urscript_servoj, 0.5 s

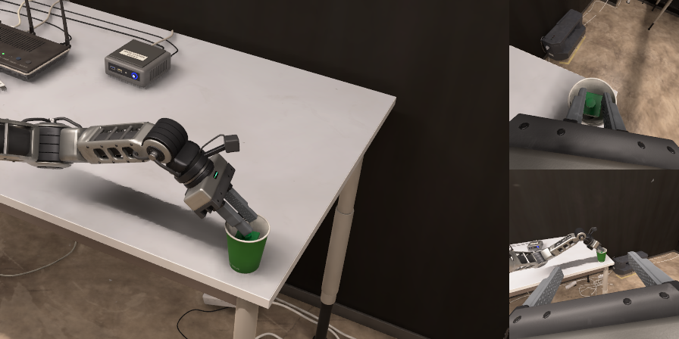R joints 49 22 -27 143 -117 69 9, 326 28 323, 34 93 -14, 93 -31 19, 110. L joints 20 54 1 100 -138 72 19, 539 477 102, 71 16 -68, 21 -98 0, 27. Torso joints 404. Camera 924 -472 994, -30 74 -60, 90 42 7
servoj([0.8566, 0.3888, -0.4671, 2.4973, -2.0422, 1.2031, 0.1503]) # right
rq_move(0) # right
servoj([0.3514, 0.9460, 0.0211, 1.7403, -2.4084, 1.2600, 0.3306]) # left
rq_move(193) # left
set_torso([0.404])

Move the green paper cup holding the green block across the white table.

servoj([0.2013, 0.9288, 0.1408, 1.8445, -2.4817, 1.1073, 0.3659]) # left
rq_move(9) # left
